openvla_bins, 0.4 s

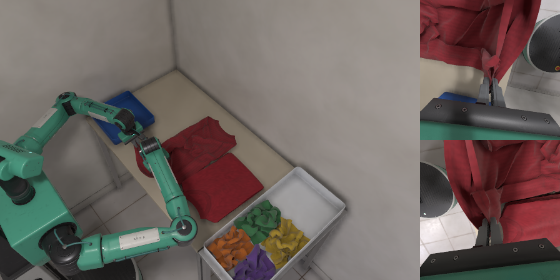R -225 142 1601, 9 55 83, 76 -58 29, 4. L -359 20 1698, 9 55 83, -76 58 -29, 5. Base. Camera 1543, 0 -61 -79

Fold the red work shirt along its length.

128 128 127 128 128 128 5 127 128 127 128 128 128 6 140 130 128
